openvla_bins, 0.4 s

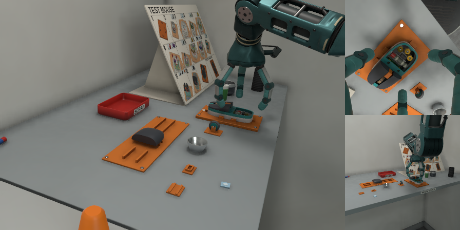R 178 -40 790, -3 94 35, -14 35 -93, 98, tips 0 -60 152, 48 28 152, -49 28 152. Base. Camera 307, 8 -92 -38

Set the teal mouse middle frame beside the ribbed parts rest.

130 131 132 125 98 110 144 128 130 128 128 128 129 128 128 129 128 128 128
